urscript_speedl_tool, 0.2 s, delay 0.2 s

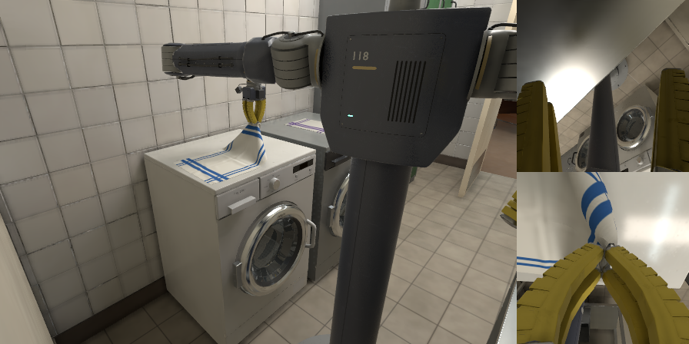R -21 325 1310, 0 100 0, 74 0 67, 0. L 287 148 205, 0 100 0, -100 0 -5, 110. Camera 1319, 0 40 92, 100 1 0

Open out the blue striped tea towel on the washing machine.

speedl(in_tool([0.000, -0.027, -0.015, 0.00, 0.00, 0.00]), a=5) # right
rq_move(255) # right
speedl(in_tool([0.000, 0.000, 0.000, 0.00, 0.00, 0.00]), a=5) # left
rq_move(0) # left
